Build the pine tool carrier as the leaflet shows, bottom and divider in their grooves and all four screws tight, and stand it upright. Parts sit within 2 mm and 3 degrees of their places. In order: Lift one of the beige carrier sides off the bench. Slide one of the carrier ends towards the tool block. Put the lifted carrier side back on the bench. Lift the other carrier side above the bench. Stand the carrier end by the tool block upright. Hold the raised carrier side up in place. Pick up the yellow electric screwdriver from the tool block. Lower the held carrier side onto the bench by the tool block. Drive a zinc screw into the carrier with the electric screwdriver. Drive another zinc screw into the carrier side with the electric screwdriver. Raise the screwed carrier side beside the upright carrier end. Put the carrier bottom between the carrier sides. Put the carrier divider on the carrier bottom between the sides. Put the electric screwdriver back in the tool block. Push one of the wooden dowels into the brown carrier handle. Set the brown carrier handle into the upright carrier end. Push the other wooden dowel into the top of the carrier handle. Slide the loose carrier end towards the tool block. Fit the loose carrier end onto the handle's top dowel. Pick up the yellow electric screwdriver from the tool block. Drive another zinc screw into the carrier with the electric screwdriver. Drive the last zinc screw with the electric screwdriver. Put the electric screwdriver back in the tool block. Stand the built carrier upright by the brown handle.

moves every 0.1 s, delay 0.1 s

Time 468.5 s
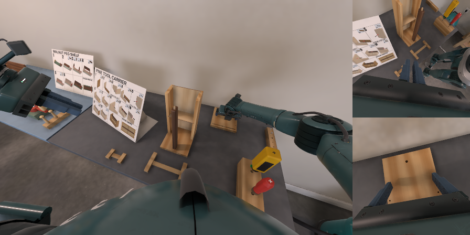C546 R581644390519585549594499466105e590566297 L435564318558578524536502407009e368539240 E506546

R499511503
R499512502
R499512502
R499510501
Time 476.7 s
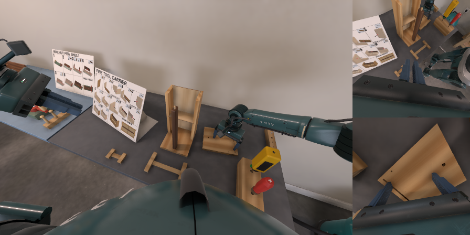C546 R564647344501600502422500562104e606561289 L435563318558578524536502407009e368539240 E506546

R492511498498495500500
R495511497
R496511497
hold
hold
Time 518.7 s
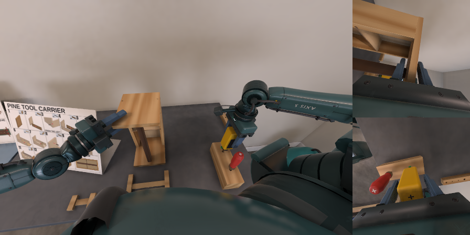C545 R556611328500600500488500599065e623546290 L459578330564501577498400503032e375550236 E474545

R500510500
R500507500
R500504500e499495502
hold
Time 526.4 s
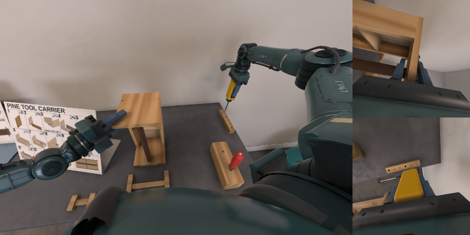C545 R579603401502600501490500599042e592536326 L459578330564502577498400503032e375550236 E474545

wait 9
R500500500
R499501500
R499501500
R500501500
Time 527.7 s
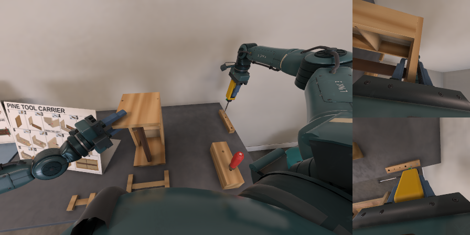C545 R579604401502600501490500599042e592537326 L459578330564502577498400503032e375550236 E474545

R500501500
hold
R500500500
R500501500
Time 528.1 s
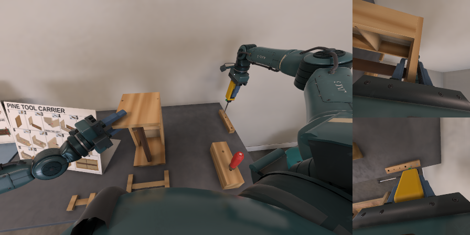C545 R579604401502600501490500599042e592537326 L459578330564502577498400503032e375550236 E474545

hold
R500500500
R500501499
R500501499
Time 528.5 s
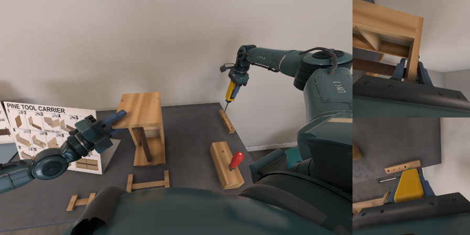C545 R579605401502600501490499599042e592537326 L459578330564501577498400503032e375550236 E474545

R500501500
R500501500
hold
R500500499
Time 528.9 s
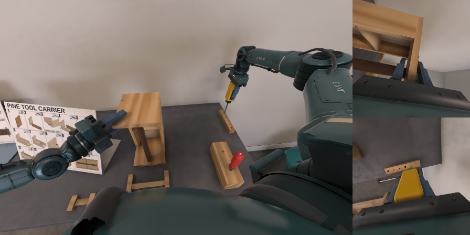C545 R579606401502600501490499599042e592537326 L459578330564502577498400503032e375550236 E474545

hold
R500501500
hold
hold
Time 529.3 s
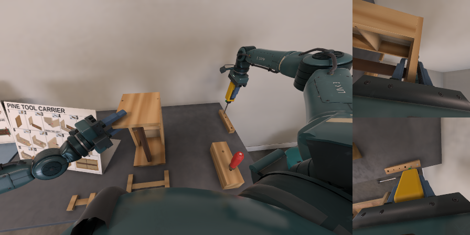C545 R579606401502600501490499599042e592538327 L459577330564501577498400503032e375550236 E474545

hold
R500500500
hold
R500499500
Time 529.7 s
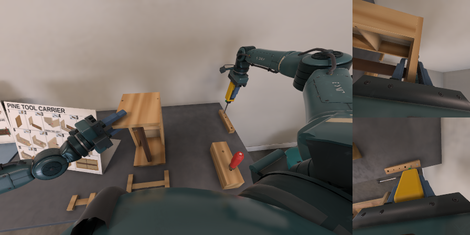C545 R579606401502600501490499599042e592538327 L459578330564501577498400503032e375550236 E474545

hold
hold
hold
hold
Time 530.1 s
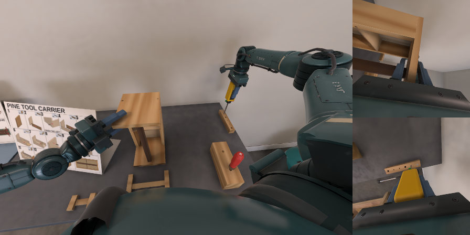C545 R579606401502600501490500599042e592538327 L459578330564501577498400503032e375550236 E474545

hold
R500500500
hold
hold
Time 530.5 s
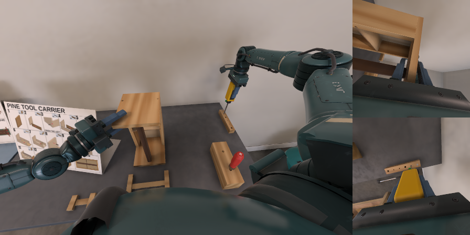C545 R579606401502600501490500599042e592538327 L459577330564501577498400503032e375550236 E474545

hold
R500501500
hold
R500500500
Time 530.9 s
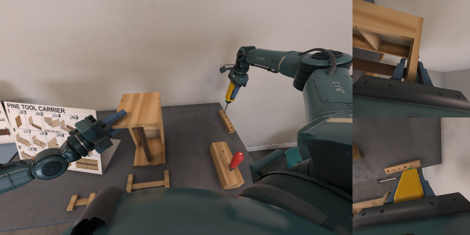C545 R579606401502600501490499599042e592538327 L459577330564501577498400503032e375550236 E474545

hold
hold
hold
hold
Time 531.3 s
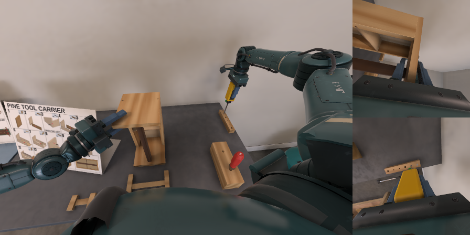C545 R579606401502600501490499599042e592538327 L459578330564501577498400503032e375550236 E474545

hold
hold
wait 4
R500499500
R500498500
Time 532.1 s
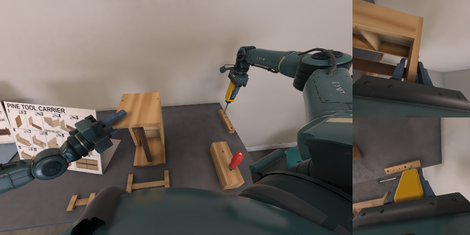C545 R579606401502600501490499599042e592538327 L459577330564501577498400503032e375550236 E474545

R500497501
R500496501
hold
hold
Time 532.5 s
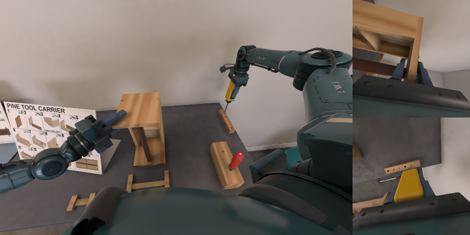C545 R579605401502600501490500599042e591537327 L459577330564501577498400503032e375550236 E474545

R500498500
hold
hold
hold
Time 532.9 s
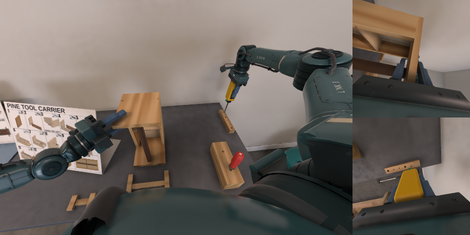C545 R579605401502600501490500599042e591537327 L459577330564501577498400503032e375550236 E474545

hold
hold
hold
hold
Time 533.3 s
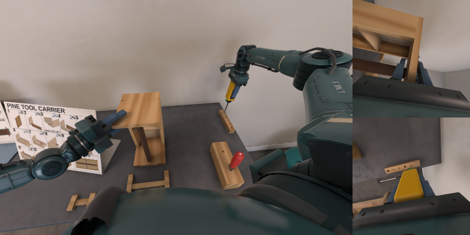C545 R579605401502600501490500599042e591537327 L459577330564501577498400503032e375550236 E474545

hold
hold
R499499499
hold
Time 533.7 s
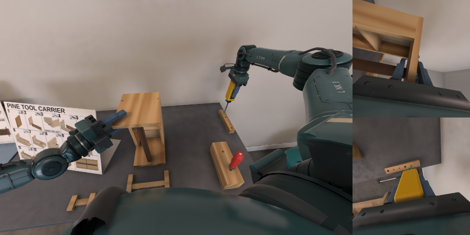C545 R579605401502600501490500599042e592537327 L459578330564502577498400503032e375550236 E474545

hold
hold
hold
hold
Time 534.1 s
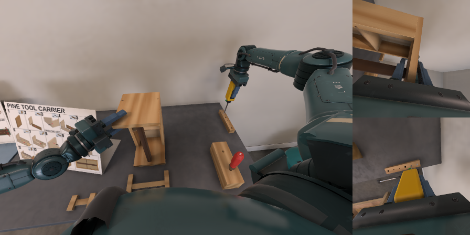C545 R579605401502600501490500599042e592537326 L459578330564502577498400503032e375550236 E474545

hold
R500499499
hold
hold
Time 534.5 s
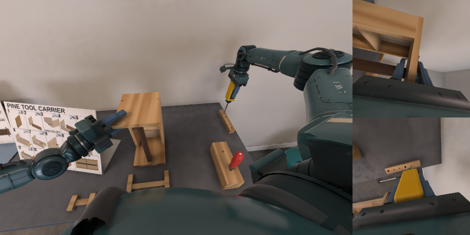C545 R579605401502600501490500599042e592537326 L459578330564502577498400503032e375550236 E474545

hold
hold
hold
hold
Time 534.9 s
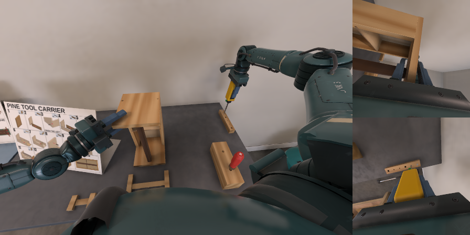C545 R579605401502600501490500599042e592537326 L459578330564502577498400503032e375550236 E474545

hold
hold
hold
hold
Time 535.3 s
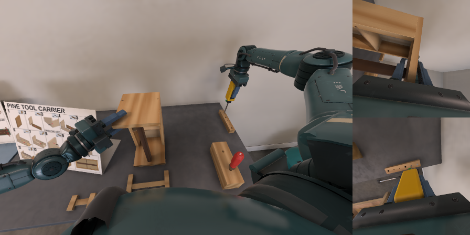C545 R579605401502600501490500599042e592537326 L459578330564502577498400503032e375550236 E474545

hold
hold
hold
hold
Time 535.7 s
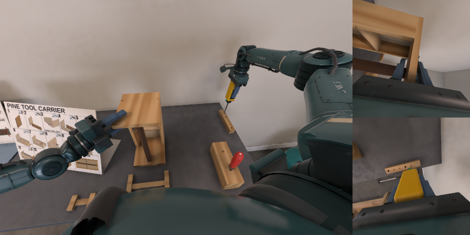C545 R579605401502600501490500599042e592537326 L459578330564502577498400503032e375550236 E474545

hold
R499498499500500499500
hold
hold
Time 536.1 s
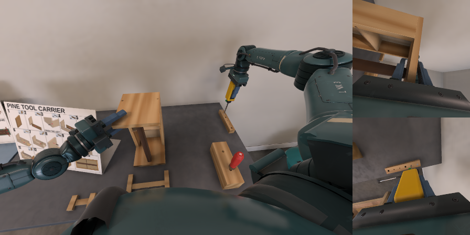C545 R579605401503600501490500599042e592537326 L459578330564501577498400503032e375550236 E474545

R500499500
hold
hold
hold
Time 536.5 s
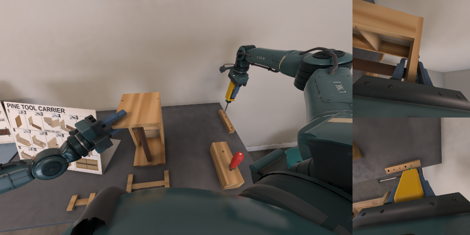C545 R579605401502600501490500599042e592537326 L459578330564502577498400503032e375550236 E474545

hold
hold
hold
hold
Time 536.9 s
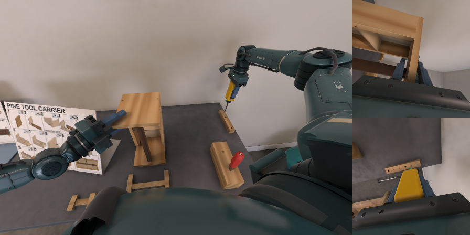C545 R579605401502600501490500599042e592537326 L459578330564502577498400503032e375550236 E474545

hold
hold
hold
hold
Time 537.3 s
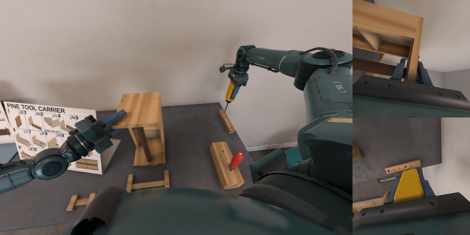C545 R579605401502600501490500599042e592537326 L459578330564502577498400503032e375550236 E474545

hold
hold
hold
hold
hold
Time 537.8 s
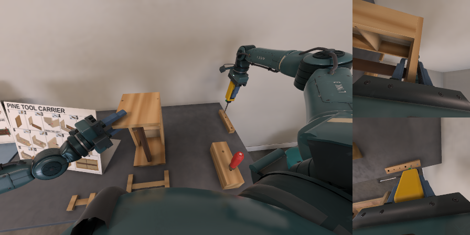C545 R579605401502600501490500599042e592537326 L459578330564501577498400503032e375550236 E474545

hold
hold
hold
hold
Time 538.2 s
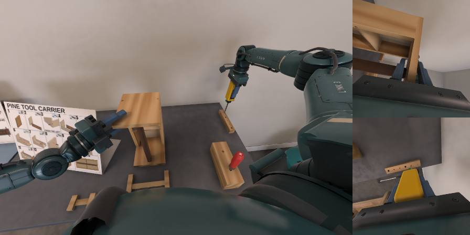C545 R579605401502600501490500599042e592537326 L459578330564502577498400503032e375550236 E474545

hold
hold
hold
hold
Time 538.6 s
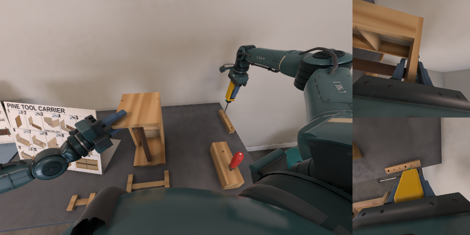C545 R579605401502600501490500599042e592537326 L459578330564502577498400503032e375550236 E474545

hold
hold
hold
hold
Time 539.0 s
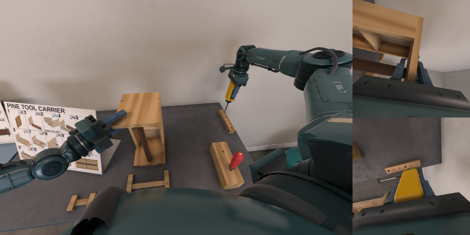C545 R579605401502600501490500599042e592537326 L459578330564502577498400503032e375550236 E474545

hold
hold
R500499501
hold
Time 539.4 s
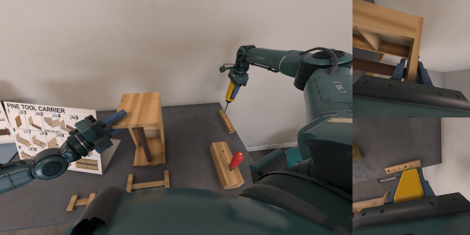C545 R579605401502600501490500599042e592537326 L459578330564501577498400503032e375550236 E474545

hold
hold
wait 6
R500500499
R500501499
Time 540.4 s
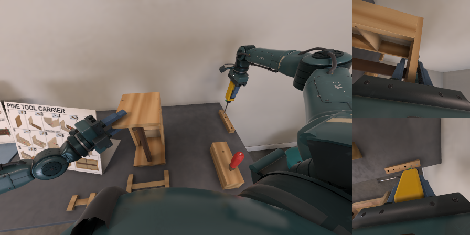C545 R579605401502600501490500599042e592537327 L459578330564501577498400503032e375550236 E474545

R500501500
R500501500
R500501500
hold
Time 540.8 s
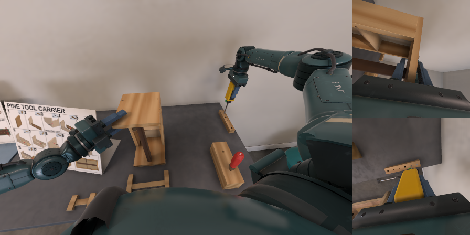C545 R579606401502600501490499599042e592538327 L459577330564501577498400503032e375550236 E474545

R500499500
hold
hold
hold
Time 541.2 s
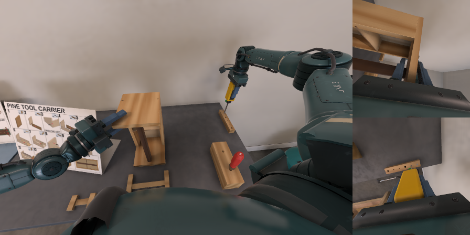C545 R579606401502600501490500599042e591538327 L459578330564501577498400503032e375550236 E474545

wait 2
R500500500
R500501500
hold
R500502500
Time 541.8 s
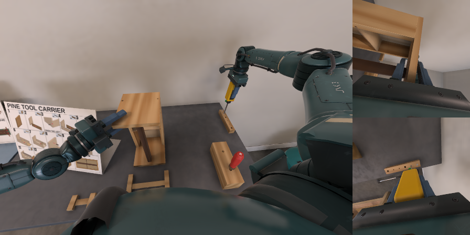C545 R579606401502600501490499599042e591538327 L459577330564501577498400503032e375550236 E474545

hold
hold
hold
hold
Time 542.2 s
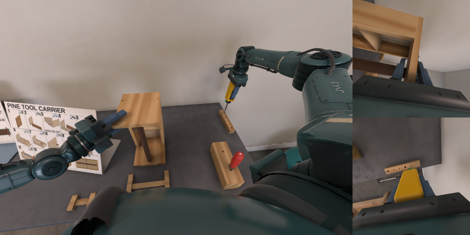C545 R579606401502600501490500599042e591538327 L459578330564501577498400503032e375550236 E474545

R501501500
hold
hold
R500502500
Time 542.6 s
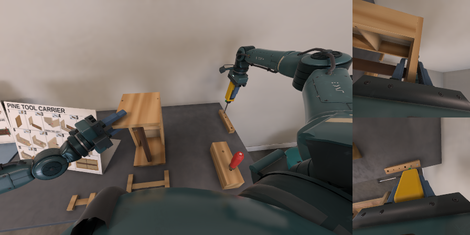C545 R579606401502600501490499599042e591538327 L459578330564501577498400503032e375550236 E474545

hold
R500501500
hold
hold
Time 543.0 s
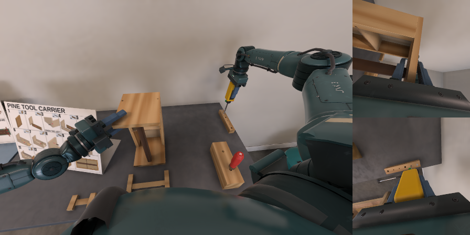C545 R579606401502600501490499599042e591538327 L459577330564501577498400503032e375550236 E474545

hold
hold
hold
hold
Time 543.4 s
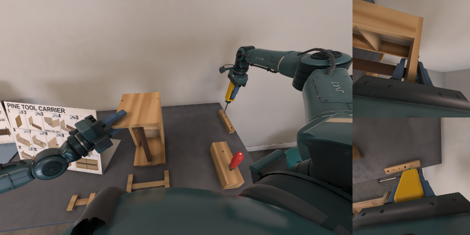C545 R579606401502600501490499599042e591538327 L459577330564501577498400503032e375550236 E474545

hold
hold
hold
hold
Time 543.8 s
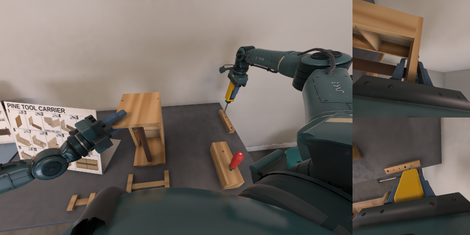C545 R579606401502600501490499599042e591538327 L459577330564501577498400503032e375550236 E474545

hold
hold
hold
hold
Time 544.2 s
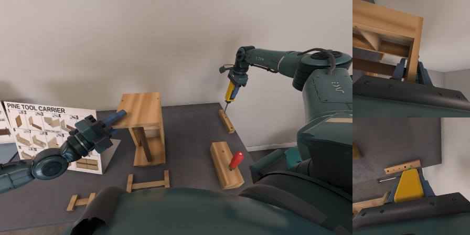C545 R579606401502600501490500599042e591538327 L459577330564501577498400503032e375550236 E474545

hold
hold
hold
hold
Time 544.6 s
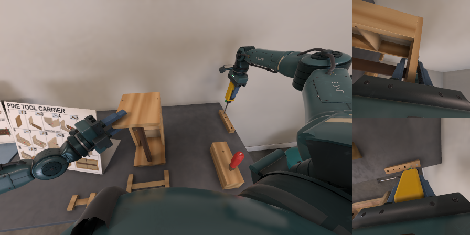C545 R579606401502600501490499599042e591538327 L459577330564501577498400503032e375550236 E474545

hold
hold
hold
hold
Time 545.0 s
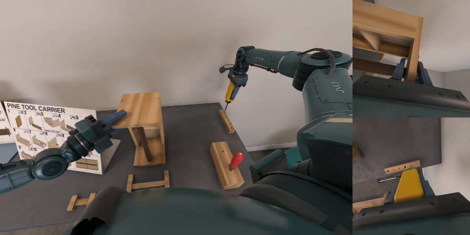C545 R579606401502600501490499599042e591538327 L459577330564501577498400503032e375550236 E474545

hold
hold
hold
hold
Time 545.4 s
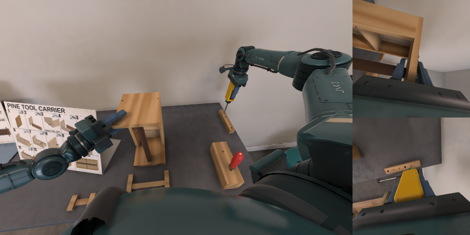C545 R579606401502600501490499599042e591538327 L459577330564501577498400503032e375550236 E474545

hold
hold
hold
hold
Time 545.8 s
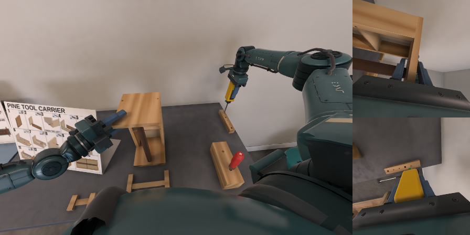C545 R579606401502600501490500599042e591538327 L459577330564501577498400503032e375550236 E474545

hold
hold
hold
hold
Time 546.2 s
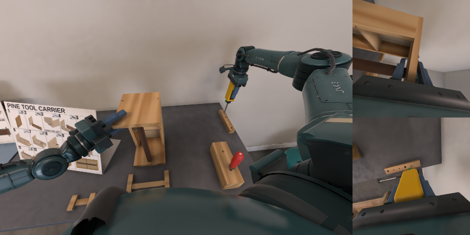C545 R579606401502600501490500599042e591538327 L459577330564501577498400503032e375550236 E474545

hold
hold
hold
hold
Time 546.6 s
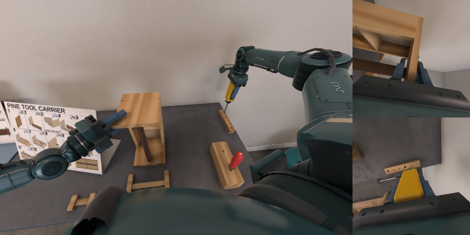C545 R579606401502600501490500599042e591538327 L459577330564501577498400503032e375550236 E474545

hold
hold
hold
hold
